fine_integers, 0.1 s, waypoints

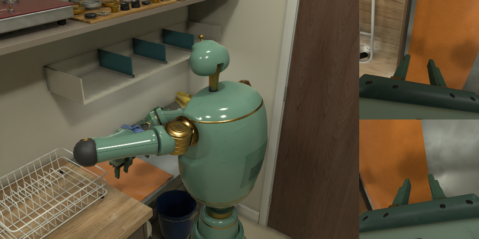R 362 57 957, 25 5 -97, 4 -100 -4, 40. L 359 252 957, 24 -4 -97, -3 -100 4, 40. Base. Camera -634 1103 1919, 54 -69 -48, -79 -61 -1
36192,5718,95694,-30748,-556,-3875,4003,35906,25185,95691,30781,-348,3720,4003,0,0,0

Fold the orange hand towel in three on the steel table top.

29862,5196,93717,-30766,-57,-1024,4067,29741,25635,93672,30770,-59,1039,4068,30,23,-1
